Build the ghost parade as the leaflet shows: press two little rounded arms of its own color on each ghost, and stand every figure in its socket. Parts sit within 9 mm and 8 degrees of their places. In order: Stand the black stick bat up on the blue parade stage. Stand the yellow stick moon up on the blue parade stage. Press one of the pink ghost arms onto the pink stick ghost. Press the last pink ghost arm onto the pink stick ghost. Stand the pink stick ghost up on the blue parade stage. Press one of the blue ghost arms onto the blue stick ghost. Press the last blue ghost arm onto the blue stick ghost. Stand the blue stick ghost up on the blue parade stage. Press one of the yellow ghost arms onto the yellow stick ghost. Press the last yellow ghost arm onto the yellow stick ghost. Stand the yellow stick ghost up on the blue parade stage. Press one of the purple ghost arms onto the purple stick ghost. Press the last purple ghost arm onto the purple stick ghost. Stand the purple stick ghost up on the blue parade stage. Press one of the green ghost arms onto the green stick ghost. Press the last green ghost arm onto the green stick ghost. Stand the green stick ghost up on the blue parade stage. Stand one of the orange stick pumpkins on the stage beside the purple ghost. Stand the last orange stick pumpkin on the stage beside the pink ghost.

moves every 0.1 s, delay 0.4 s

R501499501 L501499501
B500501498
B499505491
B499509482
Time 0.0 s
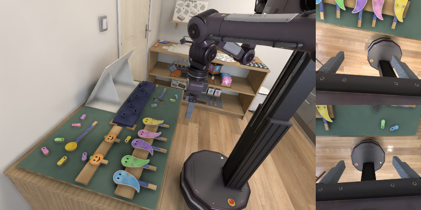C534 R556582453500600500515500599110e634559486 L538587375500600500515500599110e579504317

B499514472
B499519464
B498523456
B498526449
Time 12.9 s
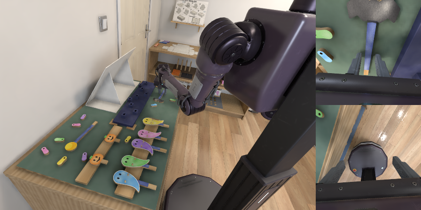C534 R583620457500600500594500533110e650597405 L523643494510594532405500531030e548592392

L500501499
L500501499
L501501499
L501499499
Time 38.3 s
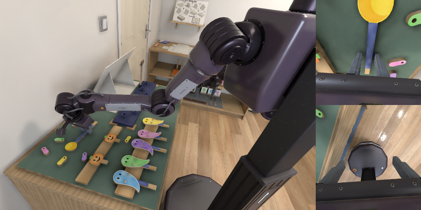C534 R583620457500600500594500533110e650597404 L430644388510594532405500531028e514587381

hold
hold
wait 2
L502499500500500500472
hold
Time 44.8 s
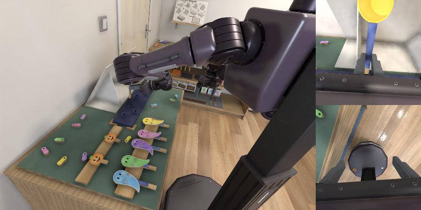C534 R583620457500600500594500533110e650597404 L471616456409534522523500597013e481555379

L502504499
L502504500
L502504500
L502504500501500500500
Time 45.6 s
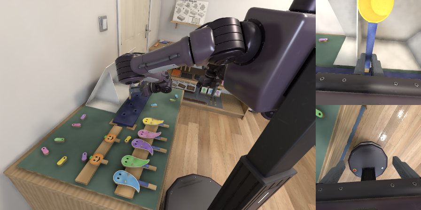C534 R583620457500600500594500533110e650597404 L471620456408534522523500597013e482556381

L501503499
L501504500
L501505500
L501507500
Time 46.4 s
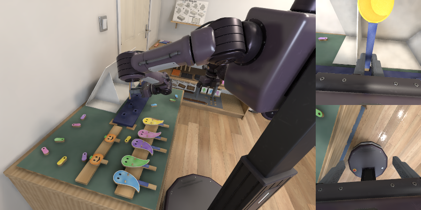C534 R584620457500600500594500533110e650597405 L471622456408532522523499597013e482554383

L500500500500501498500
hold
hold
hold
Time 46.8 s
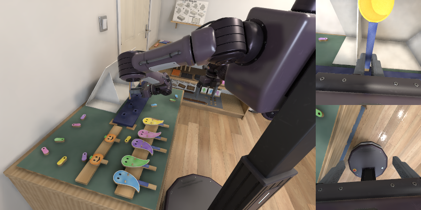C534 R584620457500600500594500533110e650597405 L471622456407531522522499597013e482554384

L502501500500500500500
L502501500500500499500
L502500499
hold
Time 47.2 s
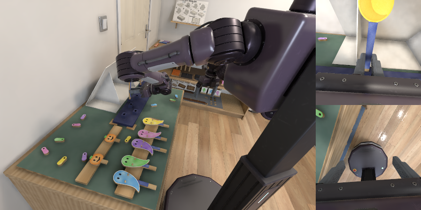C534 R583620457500600500594500533110e650597405 L471622456408532522523499597013e482554383

L502499500
L502498500
L502497500
L502497500
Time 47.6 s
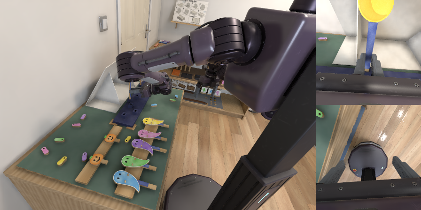C534 R583620457500600500594500533110e650597405 L471622456408533522523499597013e482554383

hold
hold
hold
hold
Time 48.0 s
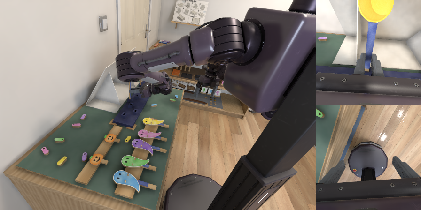C534 R583620457500600500594500533110e650597404 L471622456408533522523500597013e482554382

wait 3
L502499500
L502500500
L502501499
L502502499
hold
hold
L501501500500500499521
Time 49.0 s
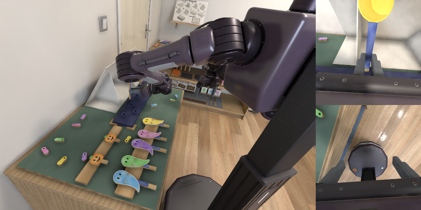C534 R583620457500600500594500533110e650597404 L471621456408533522523500597013e482554382

hold
hold
hold
hold
hold
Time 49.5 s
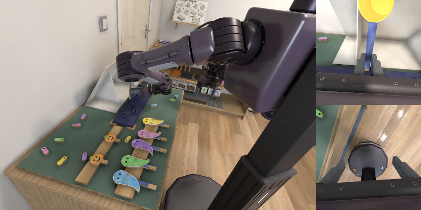C534 R583620457500600500594500533110e650597404 L471622456408533522523500597013e482554382

hold
L501500499
hold
hold
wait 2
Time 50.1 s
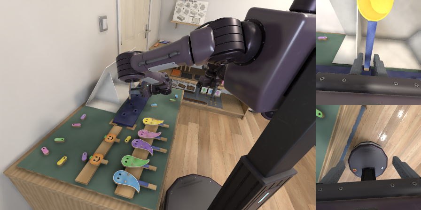C534 R583620457500600500594500533110e650597405 L471622456408533522523500597031e482555382

hold
hold
hold
Le499496502
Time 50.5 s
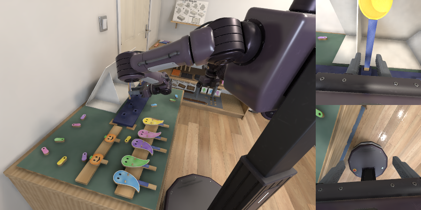C534 R583620457500600500594500533110e650597404 L471622456408534522523499597034e482554382

hold
Le497493503
hold
Le498493505
hold
Le500495507
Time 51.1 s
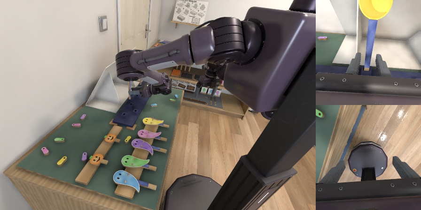C534 R583620457500600500594500533110e650596404 L471622456408534522523499597034e481553382

hold
Le501497509
hold
Le503499510
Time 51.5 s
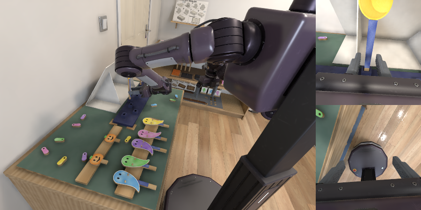C534 R583620457500600500594500533110e650597404 L471622456408534522523499597034e480550384

Le504500513
Le505501512
Le505502512
Le506502512
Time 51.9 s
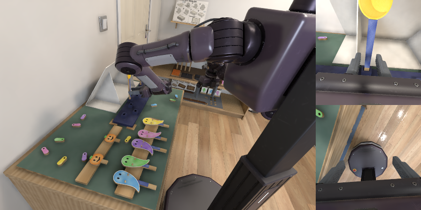C534 R583620457500600500594500533110e650597404 L471622456408534522523499597034e481549387

Le507503513
L503498499e506502513
L508498498
L513496494500500500500
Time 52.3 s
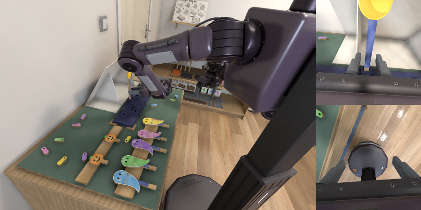C534 R583620457500600500594500533110e650597404 L471622456408534522523500597034e483548392

L520493487499501499500e496487501
L522492477498502497500e490484490
L511493464497502494500e482483471
L500495455496503491500e478482452
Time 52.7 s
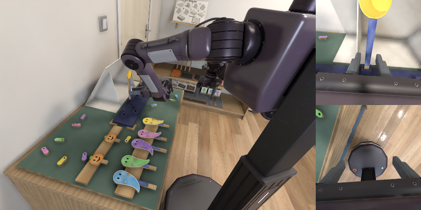C534 R583620457500600500594500533110e650597404 L473622456408534522523499597034e485548397

L493497452496504490500e479481440
L490499452496504490500e485481434
L489499452496504491500e492478431
L489497453496504491500e500478431
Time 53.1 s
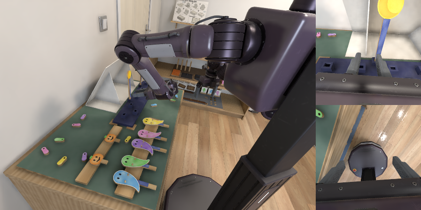C534 R584620457500600500594500533110e650597404 L478619443412541523526502596034e480541393

L491498454495504490500e510486426
L490499456496504491500e521487419
L485501460496504492500e529484424
L480503463496504492500e531480439
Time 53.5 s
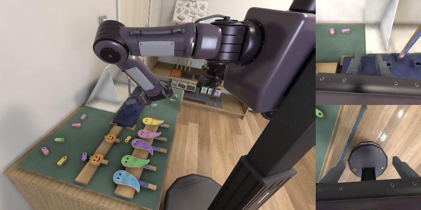C534 R583620457500600500594500533110e650597404 L472619423420555525533504594034e472531365

Re500496500 L477505467496504491500e529481456
L473507467496504490500e524481470
L470507466495504490500
L468506465495504490500
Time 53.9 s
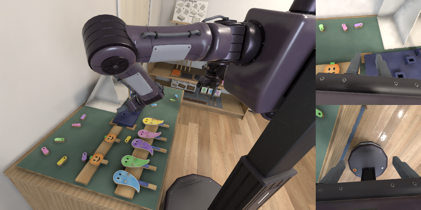C534 R583620457500600500594500533110e650597405 L465619405430567526540506592034e479524332

L468505465495504490500
L469506466495504490500
L469506468496504490500
L467505469496504490500
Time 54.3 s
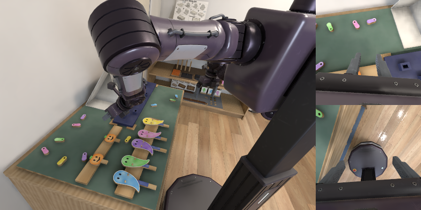C534 R583620458500600500594500533110e650597404 L452622392442578525546506588034e489516316

L466505470495504491500
L465506472495504491500e487507512
L463506476496504490500
L461506478496504490500
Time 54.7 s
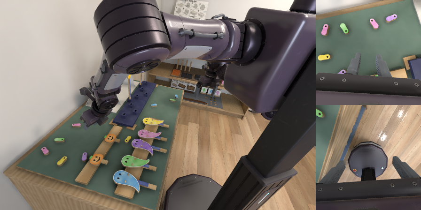C534 R583620457500600500594500533110e650597404 L437625377456587522552505585034e493513312

L460508479495504491500
L459509481495504491500
L465512483496504492500
L471515486497503494500
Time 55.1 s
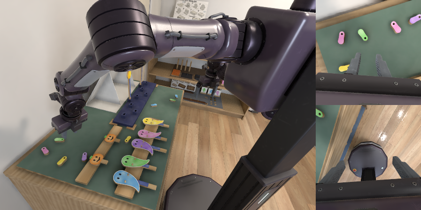C534 R583620457500600500594500533110e650596404 L419628366471594518558503581034e488515317

L480514489498502496500
L490510494
L497506496499500500500
hold
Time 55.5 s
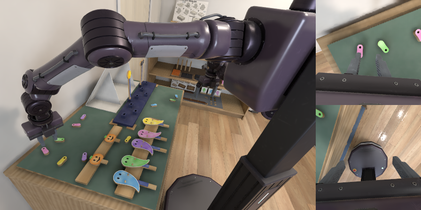C534 R583620457500600500594500533110e650596404 L402634359485598513564500577034e477522335

hold
hold
L501500500500500500494
L502501500
